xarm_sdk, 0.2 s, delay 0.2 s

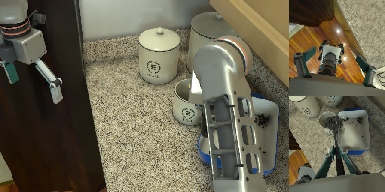R 589 -441 221, 44 15 -89, 34 -94 0, 18. L 418 -30 233, 0 0 -100, 0 -100 0, 144. Camera 40 -581 766, 64 37 -67, 50 -86 0
right.set_servo_cartesian([589.3, -441.3, 221.3, 179.8, -27.6, 19.9])
right.set_gripper_position(104)
left.set_servo_cartesian([418.2, -30.4, 233.2, 179.9, 0.1, 0.2])
left.set_gripper_position(850)

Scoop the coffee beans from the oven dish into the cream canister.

right.set_servo_cartesian([545.2, -491.5, 171.4, 180.0, -30.4, 10.6])
right.set_gripper_position(1)
left.set_servo_cartesian([417.7, -30.7, 233.3, 179.9, 0.0, 0.1])
